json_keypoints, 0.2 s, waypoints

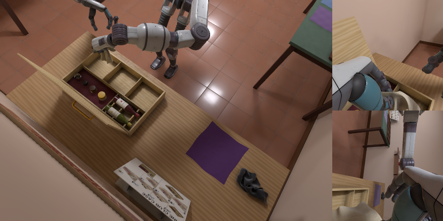R 721 -47 1180, 52 60 -60, -70 71 9, 55, tips 21 20 153, 30 96 154, 6 96 154. L 812 37 1141, -29 -28 -92, -79 61 6, 0, tips 21 -50 151, 30 -69 153, 6 -68 153. Base. Camera 1331 777 2197, -37 -18 -91, -59 81 8
{"right": {"points": [658.1, -119.0, 1252.3, 747.3, -73.4, 1176.4, 694.7, -20.6, 1183.2], "thumb": [20.9, 20.4, 152.9], "index": [30.1, 95.7, 154.3], "middle": [6.1, 95.6, 154.1]}, "left": {"points": [847.1, 70.1, 1250.8, 804.3, 42.9, 1141.6, 820.0, 30.6, 1140.3], "thumb": [21.2, -49.8, 151.2], "index": [29.8, -68.6, 153.2], "middle": [5.8, -68.4, 152.8]}, "base": [0.0, 0.0, 0.000]}

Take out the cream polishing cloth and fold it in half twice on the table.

{"right": {"points": [663.0, -127.3, 1255.5, 746.6, -85.8, 1171.3, 700.7, -28.8, 1187.1], "thumb": [21.0, 20.1, 152.9], "index": [30.1, 95.8, 154.2], "middle": [6.1, 95.0, 154.0]}, "left": {"points": [842.3, 68.9, 1253.0, 802.6, 42.7, 1142.3, 818.8, 31.2, 1141.1], "thumb": [22.9, -55.8, 149.1], "index": [29.5, -64.1, 151.6], "middle": [5.9, -67.6, 152.5]}}
